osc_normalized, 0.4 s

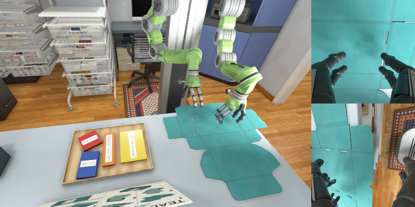R 410 -76 924, 39 -1 -92, -92 -1 -39, 126, tips 18 -92 135, 18 92 135, -18 92 135, -18 -92 135. L 561 72 920, 0 0 -100, -1 100 0, 80, tips 18 48 147, 18 -48 147, -18 -48 147, -18 48 147. Base. Camera 1049 -426 1500, -74 16 -65, 17 98 5

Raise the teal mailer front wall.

[-0.014, 0.000, -0.008, 0.000, 0.000, 0.000, -1.00, 0.000, 0.000, 0.000, 0.000, 0.000, 0.000, 0.000, 0.000, 0.000, 0.000, 0.000, 0.000, 0.003, -0.002, -0.002, 0.000, 0.000, 0.000, -0.27, 0.000, 0.000, 0.000, 0.000, 0.000, 0.000, 0.000, 0.000, 0.000, 0.000, 0.000, 0.000, 0.000, 0.000, 0.000]
